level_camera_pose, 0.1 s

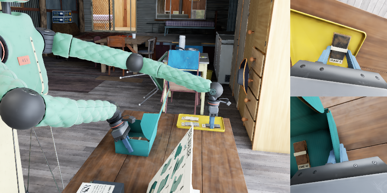R -59 616 1130, 46 88 -10, -20 0 -98, 9. L 390 629 1452, 0 100 0, -15 0 -99, 49. Base. Camera 646, 0 30 95, 100 -1 0
R485654532546588490480500402009 L597657613500600500485500401049 B500500500

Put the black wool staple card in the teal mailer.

R485655532546588490480500402000 L597653613500600500485500401041
